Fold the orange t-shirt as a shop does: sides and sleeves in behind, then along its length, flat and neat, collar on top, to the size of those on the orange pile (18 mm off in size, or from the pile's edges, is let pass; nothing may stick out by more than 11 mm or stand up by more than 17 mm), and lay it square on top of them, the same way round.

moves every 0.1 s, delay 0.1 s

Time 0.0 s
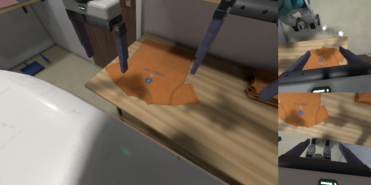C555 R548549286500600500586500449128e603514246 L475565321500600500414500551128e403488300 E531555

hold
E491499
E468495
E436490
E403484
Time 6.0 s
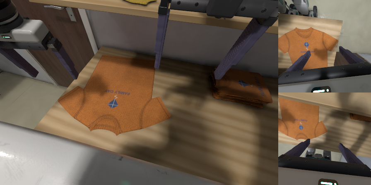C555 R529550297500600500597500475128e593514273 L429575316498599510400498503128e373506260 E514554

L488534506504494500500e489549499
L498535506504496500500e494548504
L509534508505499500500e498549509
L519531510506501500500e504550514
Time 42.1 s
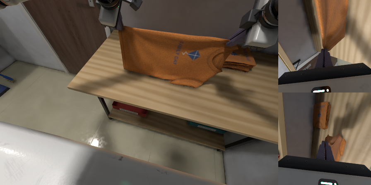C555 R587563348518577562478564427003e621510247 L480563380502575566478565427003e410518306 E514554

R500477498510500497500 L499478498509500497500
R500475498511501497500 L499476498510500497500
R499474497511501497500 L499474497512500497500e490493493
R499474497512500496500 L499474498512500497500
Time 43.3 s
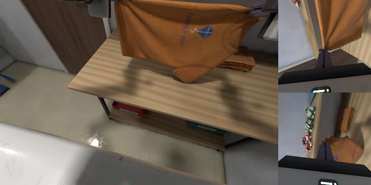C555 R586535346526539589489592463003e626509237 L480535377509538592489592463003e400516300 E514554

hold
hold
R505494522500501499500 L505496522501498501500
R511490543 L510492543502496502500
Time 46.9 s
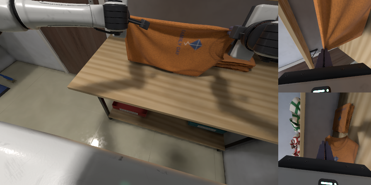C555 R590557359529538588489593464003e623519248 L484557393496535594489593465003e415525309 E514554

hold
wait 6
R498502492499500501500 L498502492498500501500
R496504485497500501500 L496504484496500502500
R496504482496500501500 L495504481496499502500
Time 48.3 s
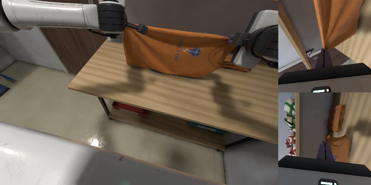C555 R587561349527547584486588455003e625518244 L481561383495544590485588455003e412524308 E514554

R496515484492500503500e501496496 L495515483492499503500
R497519484491500503500 L496519483492500503500
R496520483491500503500 L496521483491500503500
R495523483490500503500 L495523483490500503500
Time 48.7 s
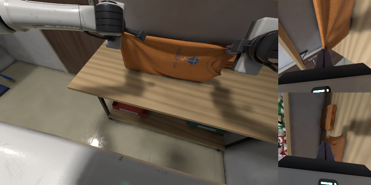C555 R585568342525558578482582445003e626517242 L479568375492555583482582445003e410524307 E514554

R496524483490500503500 L495524483489500502500e498500499
R495524482489500503500 L495523482489500502500
R495523481489500503500 L495521480490501503500
R494520479490500503500 L494520478490501503500
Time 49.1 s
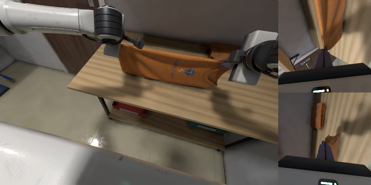C555 R583578334522570568479571433003e626518241 L477578367490566574479571433003e410524307 E514554

R494518477490500503500 L493519477489500503500
R494516475490500503500e502497496 L494517475489500502500
R494516474490499503500 L494515473490500502500
R493515475491499503500 L493515473491500502500
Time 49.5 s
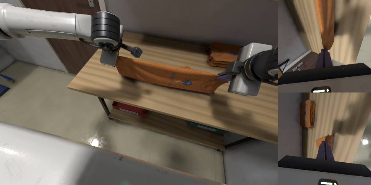C555 R580586323518580557476560424003e627519240 L474586357488577563476560423003e408526306 E514554

R494517476493500503500 L493517475493500502500
R494518477494500502500 L494518476494500501500
R494519477495500501500 L494519476495500501500
R495519478496500501500 L494519477496500501500
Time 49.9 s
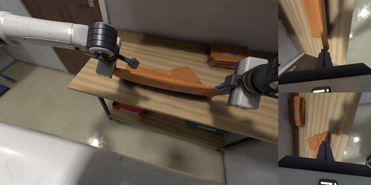C555 R578594313515586549475551418003e628521238 L471594345487582555474551418003e406528306 E514554

R495520479496500501500 L494520479497500500500
R495520481 L495520480497500500500
R495519482e500506500 L495520481
R495520482 L495520481499500499500e497507499
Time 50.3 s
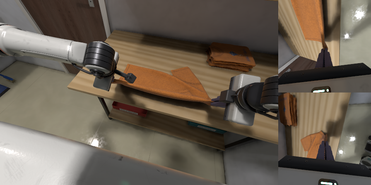C555 R575602304514588545474548416003e629524237 L469602336487584552474548416003e404532305 E514554

R495519483500499500500 L495519482
R496519484501499500500 L496519484501500499500
R497520486 L496520485502500499500
R497520488501500500500 L497519487502500499500
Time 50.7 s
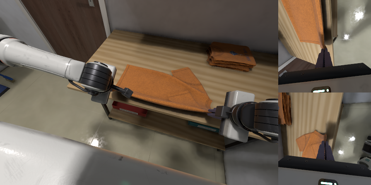C555 R573610297514587547475549416003e630528236 L467610329488584553475549417003e403535304 E514554

R497519489502500499500 L497519489502500499500
R498518491503500499500 L498518491502500499500
R498518493503500499500 L498518492503500499500
R498517494504500499500e498512504 L498517493504500499500
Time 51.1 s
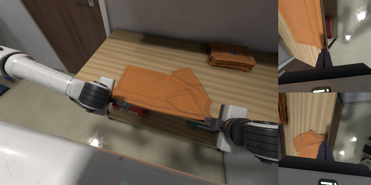C555 R573618292515585550475552418003e630534237 L466618324489582556475552418003e403541304 E514554

R499516494504500499500 L499516495504500498500
R499510496 L499510497
hold
hold
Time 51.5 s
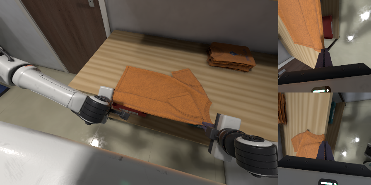C555 R572624291516583554476556421003e629540238 L465625322491580560476556421003e404546303 E514554

hold
hold
R500500500501500500517 L500500500500500500517
hold
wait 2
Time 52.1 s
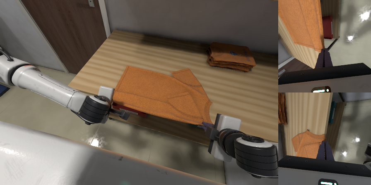C555 R572624291516583554476556421003e629540238 L465624322491580560476556421003e404546303 E514554

hold
hold
R500500500500500500514 L500500500500500500515
hold
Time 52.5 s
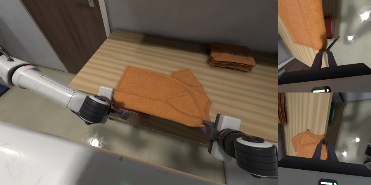C555 R572624291516583554476556421020e629540238 L465625322491580559476556421020e404546303 E514554

hold
hold
R500500500500500500511 L500500500500500500510
hold
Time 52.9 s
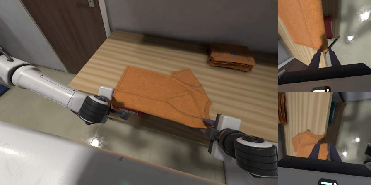C555 R572624291516583554476556421044e629540238 L465625322491580559476556421044e404546303 E514554

hold
hold
R500499499498500500500 L500498498
R500497497495500501500 L499496496
R499496495493500501500 L498494494
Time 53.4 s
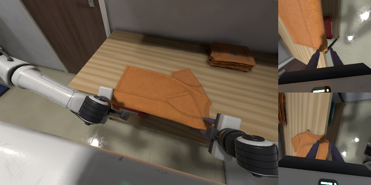C555 R572624290516584552476555420045e629540238 L465624321491580559476556421045e403546303 E514554

R499494495493500502500 L498494493
R499493496492499503500 L499493494
R499493496491500503500 L499491496
R499492498491500502500 L499491497498500501500
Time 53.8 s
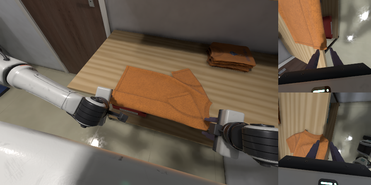C555 R572621288512590542475544414045e630535237 L465621319491580559476556421045e403546303 E514554

R499491499491499502500 L499491498494500501500
R499489500491498502500 L501489499491501500500
R499488502491498502500 L502488501489502500500
R498487506491497502500e498483505 L502488503488502500500
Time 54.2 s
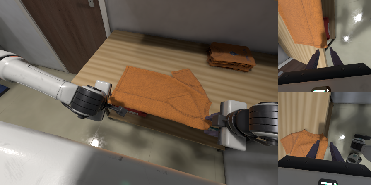C555 R571617288509595530475531408045e630530237 L465616318491585551475548416045e401542302 E514554

R498486508490497503500 L502487504487501499500
R499485509490498503500 L503486505487501499500
R499486510491498502500 L504486506487502500500
R498487512492497502500 L504487507488502499500
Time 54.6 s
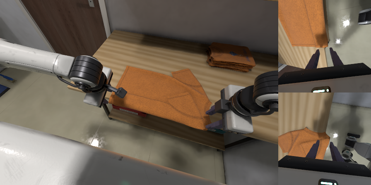C555 R571611291504599516478516404045e628524240 L466611320492594534473531409045e397535300 E514554

R497487515494496501500 L504487508489501498500
R496488518495495501500 L504488510489500498500
R495489521496495501500 L506489511490501498500
R494490524497495501500 L507490513490501498500
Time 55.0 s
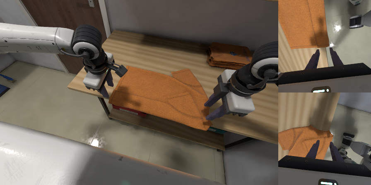C555 R569606298501600507484507402045e625521246 L468605324495598517473515405045e397531300 E514554

R493490525497495500500 L507490514491500498500
R492491526497496500500 L507491514492500498500
R493491525497496500500 L506492514493501498500
R495494519498497500500 L505494510494501498500
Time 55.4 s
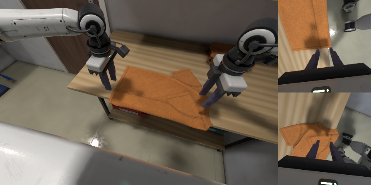C555 R566601310500600501491501400045e618520255 L471601330498600504472503404045e400530302 E514554

R497497509
L500500501
hold
hold
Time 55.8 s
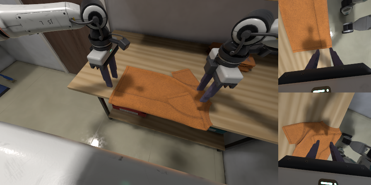C555 R565600313500600500493500400045e615520259 L472600332500600500471500404045e402530304 E514554

L500500500
B501500500
B510500500
B524500500
B539500500
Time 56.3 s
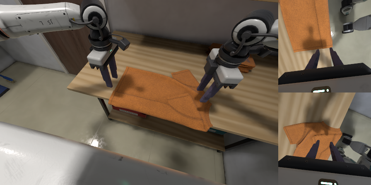C554 R565600313501600501492501400045e615520258 L472600332500600500471500404045e402530303 E514554

R501502502 B546500500
B545500500
B536500500
B521500500
